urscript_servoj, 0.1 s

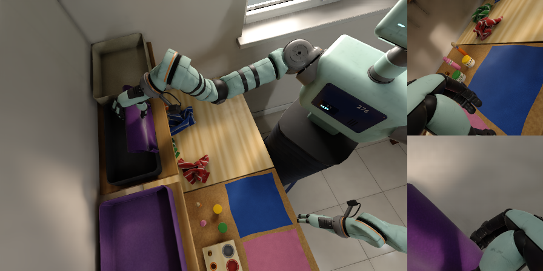R joints 68 39 10 85 42 -120 58, 615 -433 510, 35 -22 -91, 78 -47 41, 37, tips 12 5 104, 17 54 106, 3 54 106. L joints 58 78 -74 128 70 -43 35, 389 185 153, 0 0 -100, -63 77 0, 34, tips 13 -16 105, 17 -63 105, 3 -63 105. Torso joints 299. Base. Camera 625 -75 955, -23 -33 -92, -71 70 -7
servoj([1.1873, 0.6770, 0.1738, 1.4785, 0.7282, -2.0886, 1.0171]) # right
rq_move(138) # right
set_thumb([0.012, 0.005, 0.104]) # right
set_index([0.017, 0.054, 0.106]) # right
set_middle([0.003, 0.054, 0.106]) # right
servoj([1.0070, 1.3590, -1.2961, 2.2351, 1.2234, -0.7513, 0.6073]) # left
rq_move(147) # left
set_thumb([0.013, -0.016, 0.105]) # left
set_index([0.017, -0.063, 0.105]) # left
set_middle([0.003, -0.063, 0.105]) # left
set_torso([0.299])
set_base([0.000, 0.000, 0.0000])

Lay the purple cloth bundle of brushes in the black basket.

servoj([1.2088, 0.7067, 0.1287, 1.3699, 0.6867, -1.9480, 0.9745]) # right
rq_move(185) # right
set_thumb([0.013, 0.020, 0.104]) # right
set_index([0.017, 0.044, 0.103]) # right
set_middle([0.003, 0.050, 0.104]) # right
set_thumb([0.012, -0.016, 0.105]) # left
set_base([0.000, 0.000, 0.0003])
